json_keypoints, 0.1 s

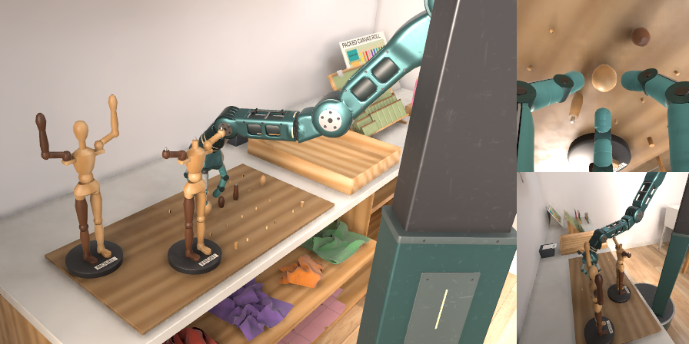R 304 474 78, 0 0 -100, -56 -83 0, 43, tips 0 -30 152, 26 15 153, -25 15 152. Base. Camera -921 451 785, 88 -9 -46, -7 -100 6
{"arm": {"points": [303.2, 473.5, 197.7, 320.9, 499.7, 77.7, 286.2, 447.7, 77.6], "thumb": [0.0, -29.8, 152.2], "index": [25.6, 14.8, 152.7], "middle": [-25.3, 14.6, 152.4]}, "base": [0.0, 0.0, 0.000]}

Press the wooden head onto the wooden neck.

{"arm": {"points": [304.1, 473.5, 179.5, 321.9, 499.7, 59.6, 287.1, 447.7, 59.4], "thumb": [0.0, -29.9, 152.2], "index": [25.5, 15.1, 152.6], "middle": [-25.3, 15.0, 152.3]}, "base": [-0.1, 0.0, 0.000]}
